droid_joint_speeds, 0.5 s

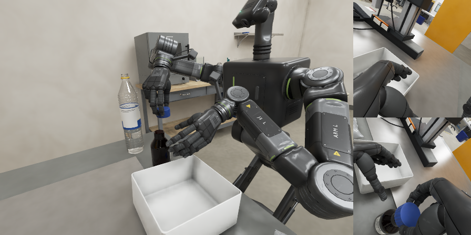R joints 113 38 -86 111 -92 68 -143, 452 -45 216, 0 0 -100, 75 66 0, 39, tips 15 16 124, 23 70 125, 6 70 125, -11 43 56, -22 42 51. L joints 58 28 -62 138 -1 -107 139, 467 58 167, 69 -57 -45, -64 -77 0, 96, tips 15 12 123, 21 -106 124, 4 -106 125, -13 -107 122, -28 -104 102. Torso joints 255. Camera 679 447 384, -46 -82 -35, -86 51 -5

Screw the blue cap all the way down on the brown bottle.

[-0.13, 0.04, 0.01, -0.15, 0.22, -0.14, -0.63, 0.75, -0.004, -0.021, 0.008, 0.002, 0.007, 0.002, 0.001, 0.008, 0.003, 0.000, 0.000, 0.000, 0.000, 0.000, 0.000, -0.58, -0.92, 0.18, -0.06, -1.08, -0.28, -0.86, 0.00, 0.000, 0.000, 0.000, 0.000, 0.000, 0.000, 0.000, 0.000, 0.000, 0.000, 0.000, 0.000, 0.000, 0.000, 0.000, 0.000]
